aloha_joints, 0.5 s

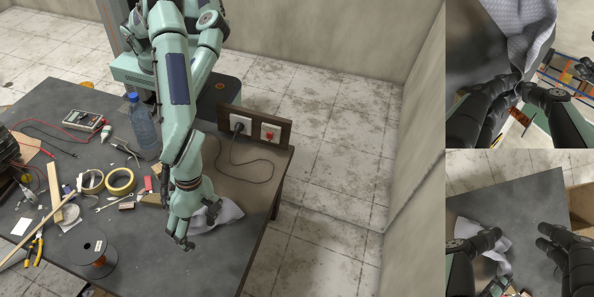R joints 22 43 -43 67 0 63 34, 531 -756 550, 8 -13 -99, -33 -94 10, 60, tips 0 -42 177, 15 40 178, -15 40 178. L joints -50 105 48 45 65 -28 96, 384 -672 471, 29 -79 -53, 57 -31 76, 0, tips 0 0 175, 15 -6 178, -15 -7 179. Torso joints 136. Camera 776 -1068 1305, -30 59 -75, 91 41 -4
[-0.873, 1.841, 0.844, 0.779, 1.131, -0.481, 1.677, 0.00, 0.000, 0.000, 0.175, 0.015, -0.006, 0.178, -0.015, -0.007, 0.179, 0.385, 0.745, -0.743, 1.175, 0.005, 1.092, 0.597, 0.39, 0.000, -0.042, 0.177, 0.015, 0.040, 0.178, -0.015, 0.040, 0.178, 0.136]

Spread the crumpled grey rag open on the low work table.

[-0.873, 1.840, 0.844, 0.779, 1.133, -0.481, 1.674, 0.00, 0.000, -0.025, 0.158, 0.015, 0.017, 0.166, -0.015, 0.018, 0.166, 0.365, 0.758, -0.759, 1.184, 0.017, 1.100, 0.611, 0.40, 0.000, -0.042, 0.177, 0.015, 0.041, 0.178, -0.015, 0.040, 0.178, 0.136]
